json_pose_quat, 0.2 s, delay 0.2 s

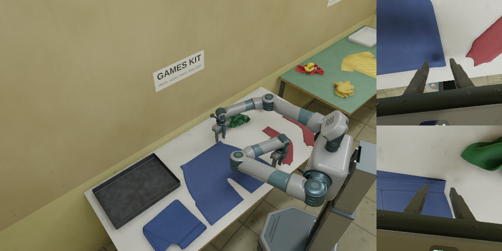R 754 -194 52, 0 0 -100, -41 -91 0, 56. L 306 -124 51, 0 0 -100, -40 -91 0, 56. Base. Camera 199 1161 1625, 38 -61 -70, -88 -47 -6
{"right": {"position": [0.754, -0.194, 0.052], "rotation": [0.002, -0.978, 0.208, 0.000], "gripper": 0.056}, "left": {"position": [0.306, -0.124, 0.051], "rotation": [0.002, 0.978, -0.207, -0.001], "gripper": 0.056}, "base": [0.000, 0.000, 0.000]}

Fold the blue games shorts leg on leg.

{"right": {"position": [0.754, -0.195, 0.019]}, "left": {"position": [0.306, -0.125, 0.021], "rotation": [0.003, 0.978, -0.207, 0.000]}}
